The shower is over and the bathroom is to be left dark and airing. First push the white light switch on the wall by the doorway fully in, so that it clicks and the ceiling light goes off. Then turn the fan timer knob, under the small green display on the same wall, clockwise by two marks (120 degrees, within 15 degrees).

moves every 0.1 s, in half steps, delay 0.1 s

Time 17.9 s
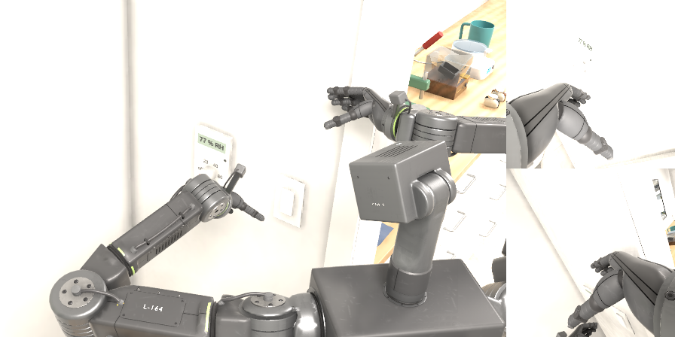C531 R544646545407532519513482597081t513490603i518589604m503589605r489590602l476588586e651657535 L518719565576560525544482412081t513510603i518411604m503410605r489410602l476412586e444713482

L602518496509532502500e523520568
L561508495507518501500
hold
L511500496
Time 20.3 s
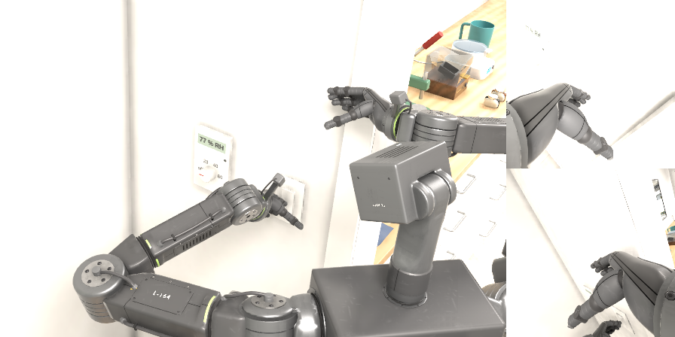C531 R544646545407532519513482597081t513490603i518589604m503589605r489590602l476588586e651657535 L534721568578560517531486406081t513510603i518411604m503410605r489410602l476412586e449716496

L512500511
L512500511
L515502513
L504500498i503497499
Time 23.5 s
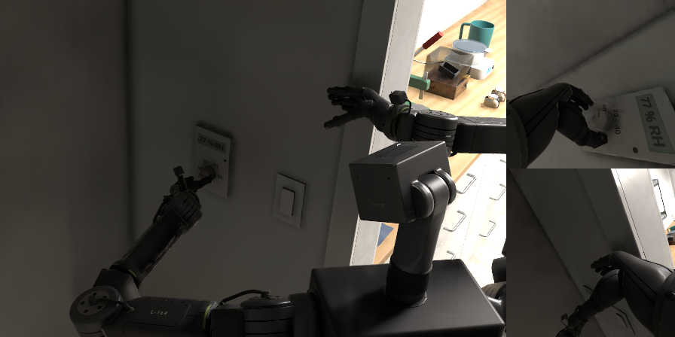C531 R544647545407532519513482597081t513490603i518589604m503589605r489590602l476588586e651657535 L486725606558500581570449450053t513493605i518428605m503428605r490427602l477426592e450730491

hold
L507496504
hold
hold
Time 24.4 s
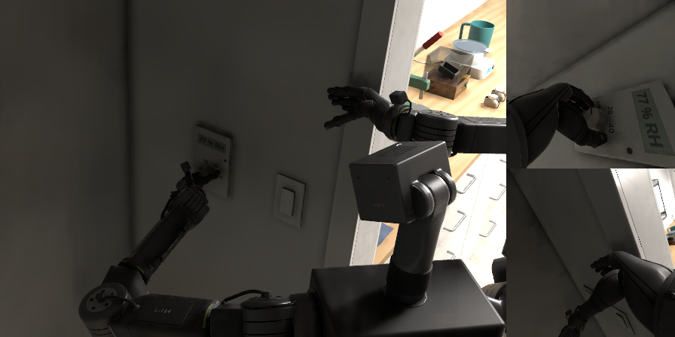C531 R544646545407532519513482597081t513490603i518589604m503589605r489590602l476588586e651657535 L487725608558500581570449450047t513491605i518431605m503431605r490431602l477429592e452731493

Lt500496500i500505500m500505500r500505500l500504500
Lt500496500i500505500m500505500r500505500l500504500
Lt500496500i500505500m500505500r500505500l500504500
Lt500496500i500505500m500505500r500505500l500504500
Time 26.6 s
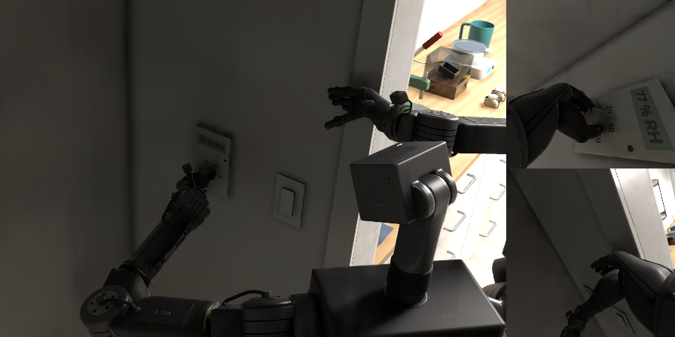C531 R544646545407532519513482597081t513490603i518589604m503589605r489590602l476588586e651657535 L488725608558500581573457448026t513479604i518440605m503441605r490447602l476444592e453735493

L500500497534500549500
L501500498539500553500
L501498498539500556500
L501498498540500557500
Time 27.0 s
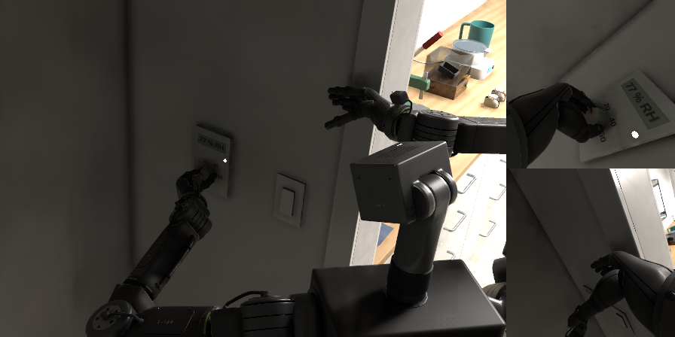C531 R545646545407532519513482597081t513490603i518589604m503589605r489590602l476588586e651657535 L488725608558500581581488442026t514480604i517440605m502442605r490447602l476444592e456742491

L500498497540500557500
L501498498540500557500
L501498498540500557500
L501498498540500557500
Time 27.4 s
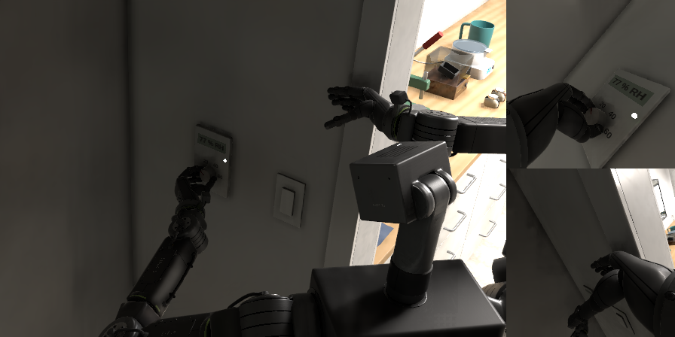C531 R544646545407532519513482597081t513490603i518589604m503589605r489590602l476588586e651657535 L488725608558501581578527444026t513480604i517440605m502442605r490447602l476444592e462752490

L501498498540500557500
L500498497540498557500
L500500497540498557500
L500500497540498557500e622560546
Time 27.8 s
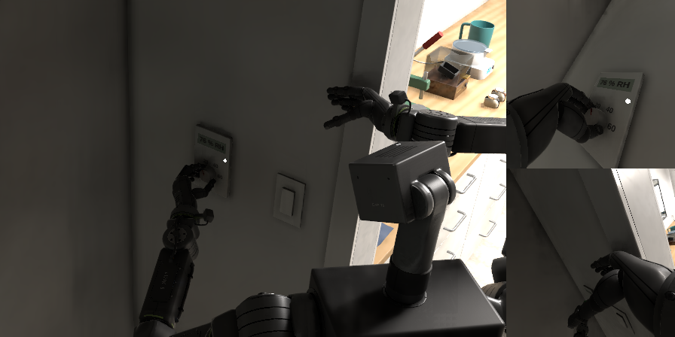C531 R544646545407532519513482597081t513490603i518589604m503589605r489590602l476588586e651657535 L488725608558501581563563454026t512480604i517441605m502442605r490447602l476444592e476765492

L500502497540498557500
L500502497539500556500
L500500497539500556500
L501500498540500557500
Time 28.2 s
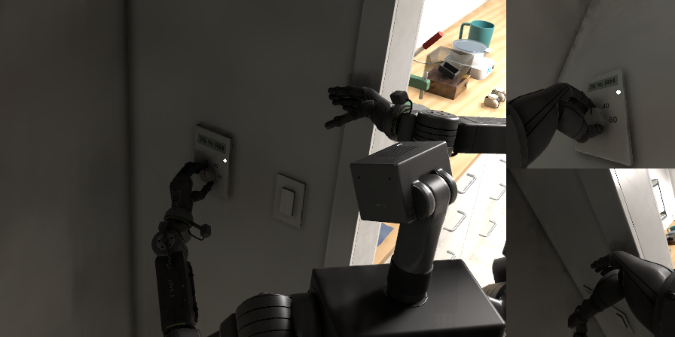C531 R545646545407532519513482597081t513490603i518589604m503589605r489590602l476588586e651657535 L488725608558501582538588472026t514480604i518440606m502442605r490447602l476444592e490769500

L501500498540500557500t502466484i499522492
L501498498539500556500
L501498498537500551500
L500498497531500546500
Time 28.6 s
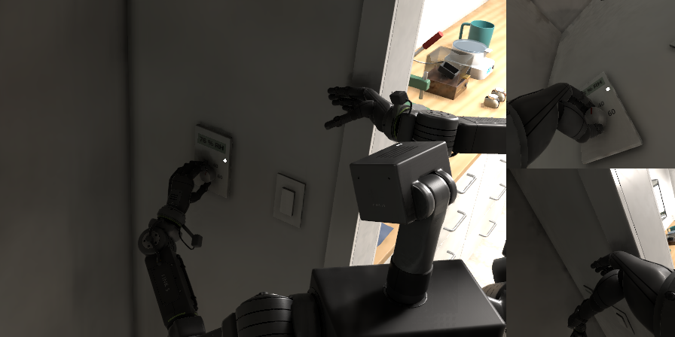C531 R544646545407532519513482597081t513490603i518589604m503589605r489590602l476588586e651657535 L487725608557501582508599494026t514479604i517440606m502442605r490447602l476444592e491765507

L500498497527500539500
L501498496519500530500t501467485i500524492m502512495
hold
hold
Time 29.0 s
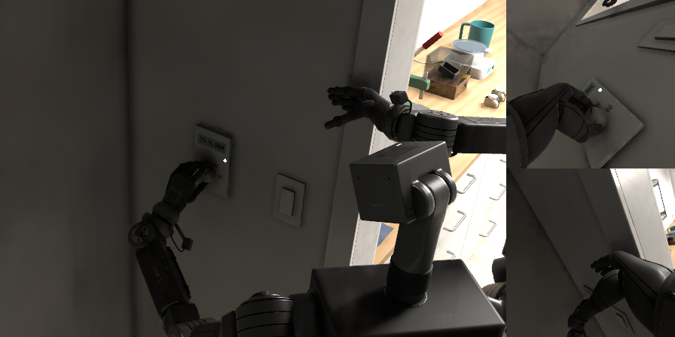C531 R544647545407532519513482597081t513490603i518589604m503589605r489590602l476588586e651657535 L487725608557500582487599509026t512479604i518440606m503441605r490447602l476444592e488761510

hold
hold
L501498498
hold
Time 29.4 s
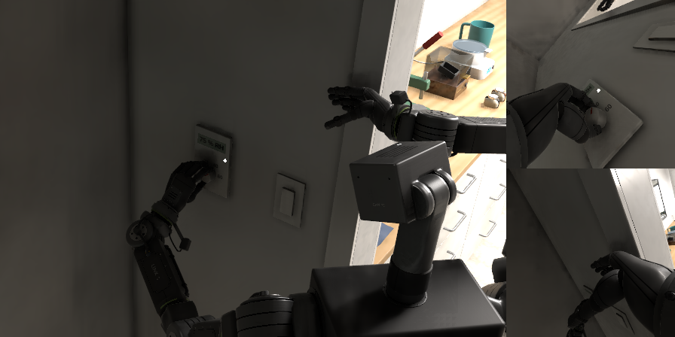C531 R545646545407532519513482597081t513490603i518589604m503589605r489590602l476588586e651657535 L487725608557501582485598509026t511479604i519440606m503440605r490447602l476444592e488761510

hold
Lt505467486
hold
hold
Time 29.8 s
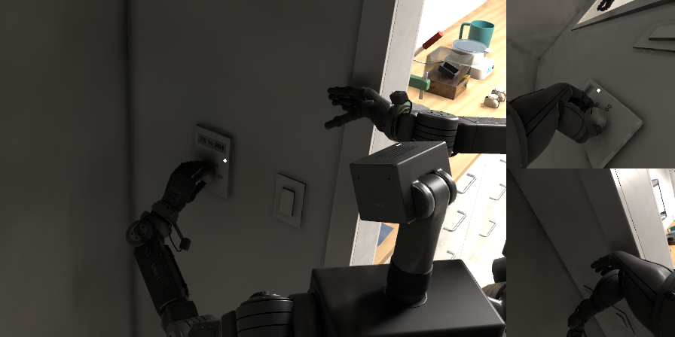C531 R544646545407532519513482597081t513490603i518589604m503589605r489590602l476588586e651657535 L487725608557501582485598510026t511479604i519440606m504441605r490447602l476444592e488761511

hold
L501498496t504474491i498518495m500510497
L500498494t501491498i499506499m500504499
Lt500501500i500499500m500499500r500499500l500499500
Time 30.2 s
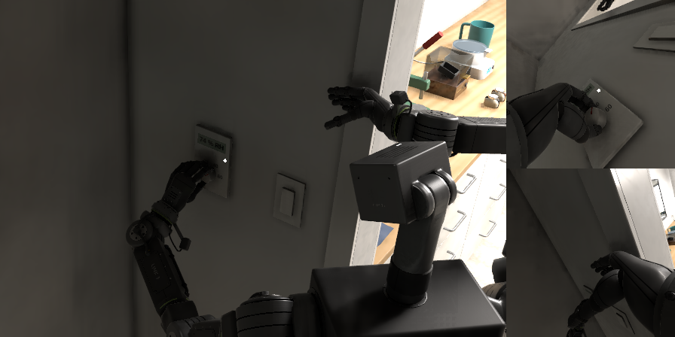C531 R544646545407532519513482597081t513490603i518589604m503589605r489590602l476588586e651657535 L487725608557501582485598509026t511479604i519440606m503441605r490447602l476444592e488761510

L498498493i500499500r500498500l500498500
L497498492t500501500i500498500m500498500r500497500l500497500
L495498488t500502500i500498500m500498500r500497500l500497500
L492498482t500506500i500495500m500494500r500493500l500493500e501504496
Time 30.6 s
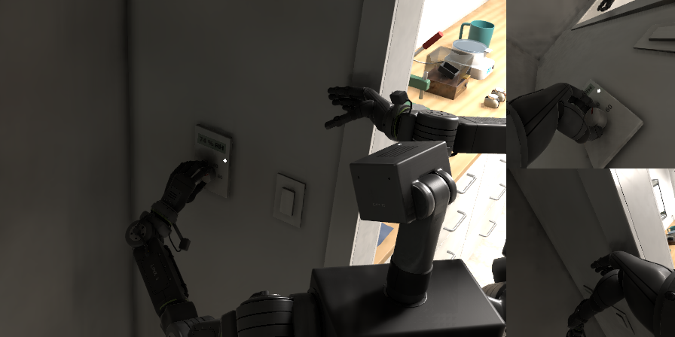C531 R545646545407532519513482597081t513490603i518589604m503589605r489590602l476588586e651657535 L487725607557501582485598509031t511482604i519437606m503438606r490444602l476442592e488761510

L486498474t501511500i499491500m500490500r500489500l500487500
L475498459t501514500i499487499m500486499r500484500l500485500
L462500443t501516500i499484499m500484499r500484501l501485498
L451498425t501517500i499486500m500483500r500483500l501487496
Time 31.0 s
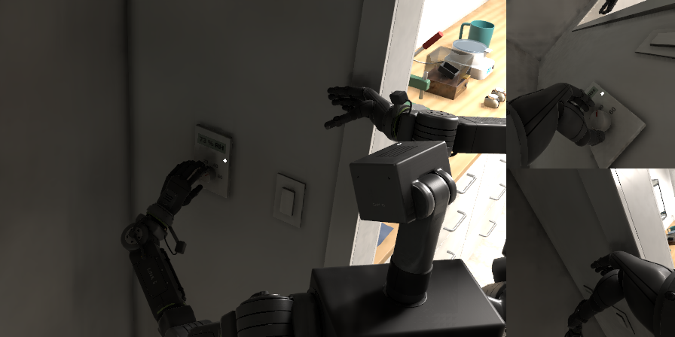C531 R545646545407532519513482597081t513490603i518589604m503589605r489590602l476588586e651657535 L484725603557501582485598509055t512494604i519426606m503426605r490430603l476427592e486763506

L445498414t501515499i499490500m500487500r500485499l500488494
L442496412i500493499r500490499
L446498416r500493499
L456498432i500498499r500496500
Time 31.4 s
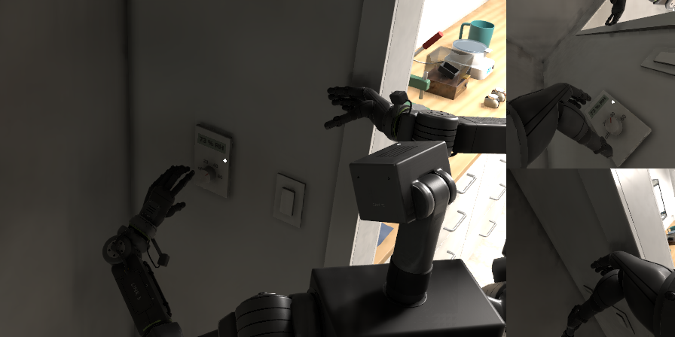C531 R544646545407532519513482597081t513490603i518589604m503589605r489590602l476588586e651657535 L474725589556501583485598509081t513510603i518412605m503411605r489413602l477416588e481767495

L467498447
L482498469
hold
hold
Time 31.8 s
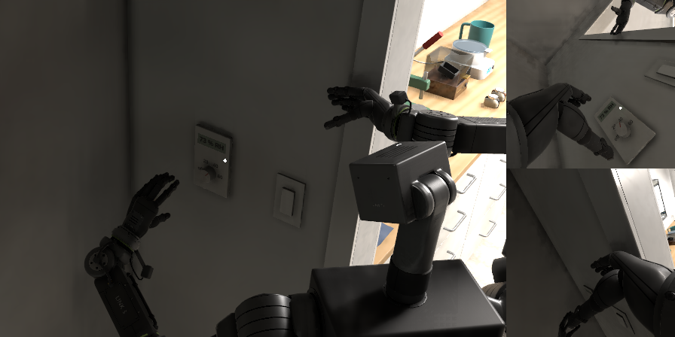C531 R544646545407532519513482597081t513490603i518589604m503589605r489590602l476588586e651657535 L469725581556501583485598509081t513511603i518414605m503411605r489410602l477415587e479767491

hold
hold
hold
hold
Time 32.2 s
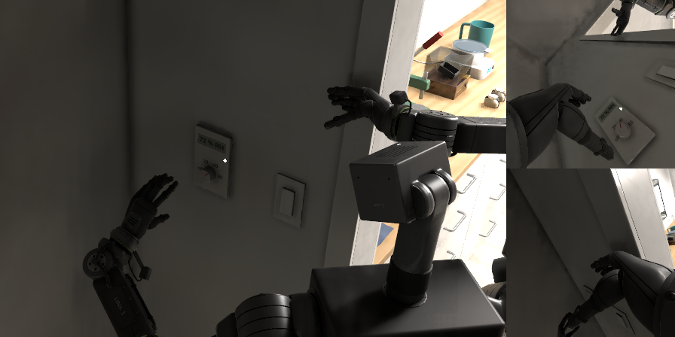C531 R544646545407532519513482597081t513490603i518589604m503589605r489590602l476588586e651657535 L469725581557501582485598509081t513511603i518415605m503411605r489410602l477415587e479767491

hold
hold
hold
hold
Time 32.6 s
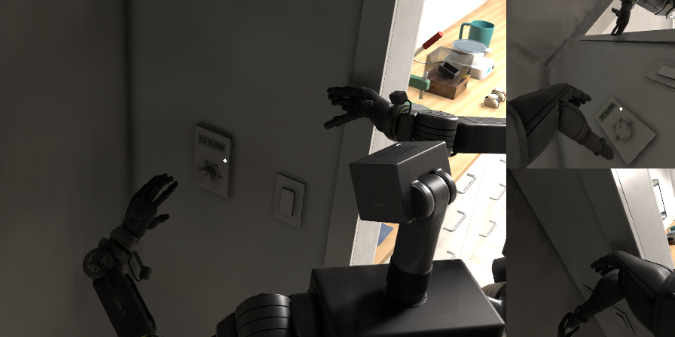C531 R544646545407532519513482597081t513490603i518589604m503589605r489590602l476588586e651657535 L469725581557501582485598509081t513511603i518415605m503411605r489410602l477415587e479767491

hold
hold
hold
hold
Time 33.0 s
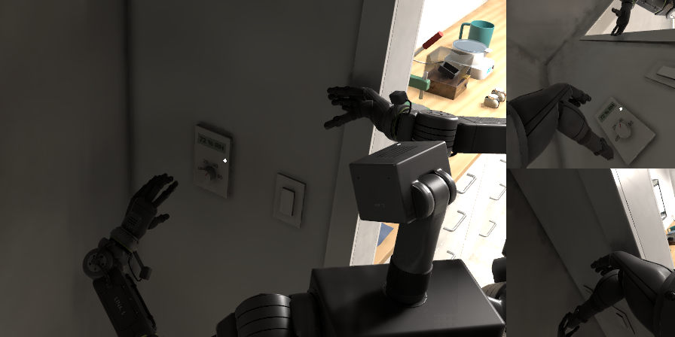C531 R544646545407532519513482597081t513490603i518589604m503589605r489590602l476588586e651657535 L469725581557501582485598509081t513511603i518415605m503411605r489410602l477415587e479767491

hold
hold
hold
hold
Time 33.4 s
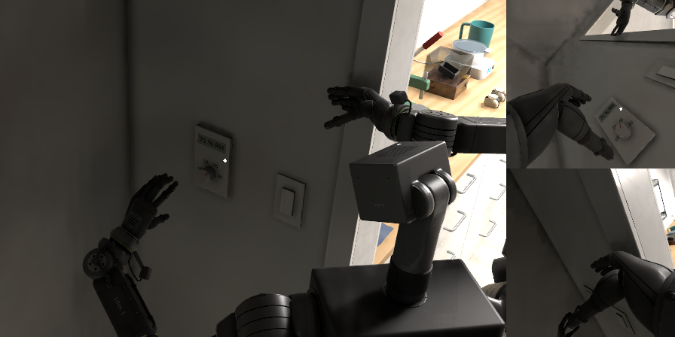C531 R544646545407532519513482597081t513490603i518589604m503589605r489590602l476588586e651657535 L469725581557501582485598509081t513511603i518415605m503411605r489410602l477415587e479767491

hold
hold
hold
hold
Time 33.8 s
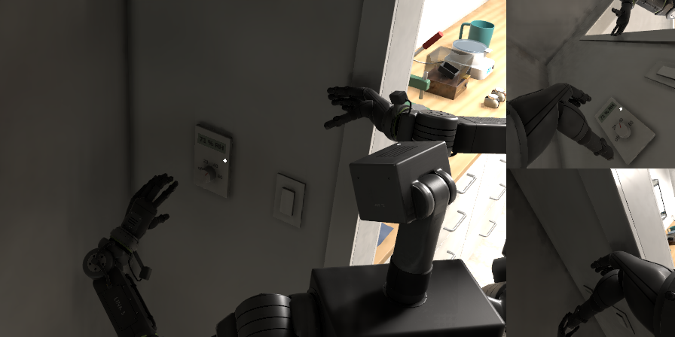C531 R544646545407532519513482597081t513490603i518589604m503589605r489590602l476588586e651657535 L469725581557501582485598509081t513511603i518415605m503411605r489410602l477415587e479767491

hold
hold
hold
hold
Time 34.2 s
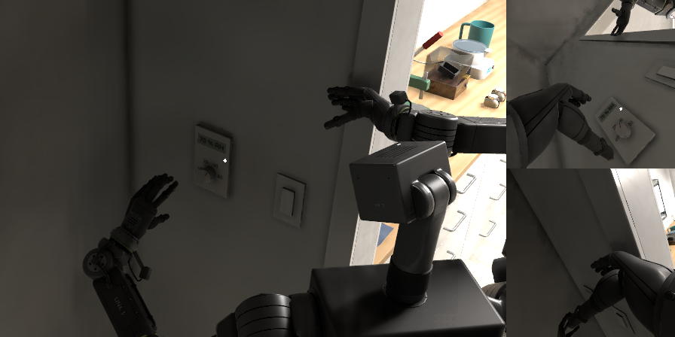C531 R544646545407532519513482597081t513490603i518589604m503589605r489590602l476588586e651657535 L469725581557501582485598509081t513511603i518415605m503411605r489410602l477415587e479767491

done
